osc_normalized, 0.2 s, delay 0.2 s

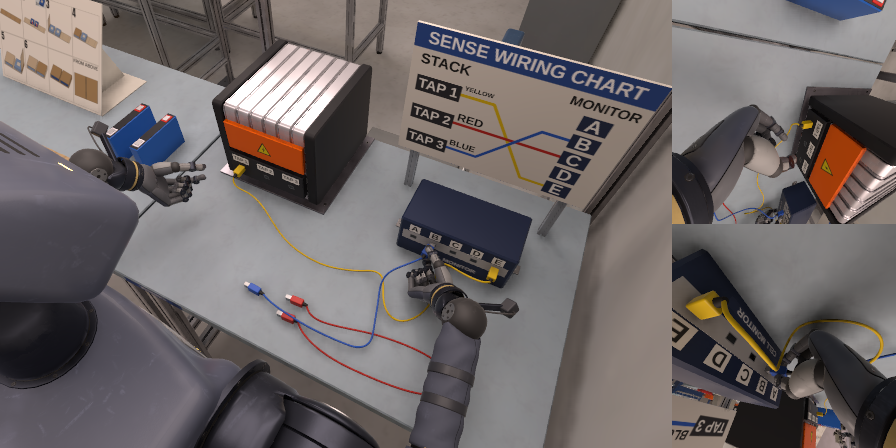R 571 -215 912, 84 54 1, -6 11 -99, 2, tips 14 35 124, 16 59 125, 6 45 64, -10 43 57, -22 41 52. L 487 302 988, 77 -62 -15, -4 -29 96, 13, tips 15 -27 125, 15 -67 125, 6 -43 74, -10 -40 66, -21 -39 60. Base. Camera 35 -267 1692, 53 27 -80, 46 -89 1

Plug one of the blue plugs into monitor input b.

[0.006, -0.004, 0.000, -0.050, 0.005, -0.120, 1.00, 0.000, 0.000, 0.000, 0.000, -0.007, 0.001, 0.000, 0.000, 0.000, 0.000, 0.000, 0.000, 0.000, 0.000, 0.000, 0.000, 0.000, 0.000, 0.000, 0.000, 0.000, 0.71, 0.000, 0.000, 0.000, 0.000, 0.000, 0.000, 0.000, 0.000, 0.000, 0.000, 0.000, 0.000, 0.000, 0.000, 0.000, 0.000, 0.000, 0.000]
